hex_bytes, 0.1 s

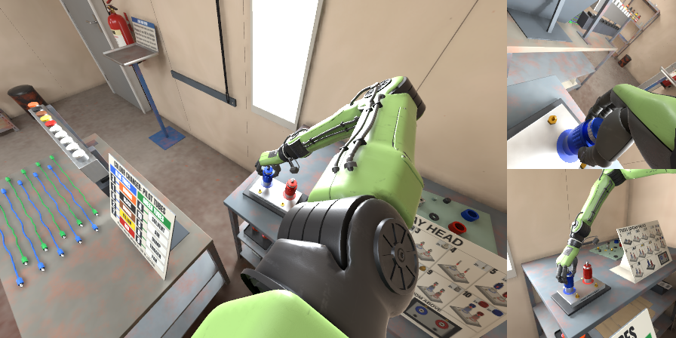R 60 646 517, 3 100 9, -95 0 31, 37, tips 15 20 124, 24 72 125, 7 72 125, -10 40 61. Base. Head -52 50. Camera 1587, 0 77 64, 100 0 0

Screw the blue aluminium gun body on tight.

8027FD80880D82D88EC4F8008008008008008008008008008008007EE800800800800800
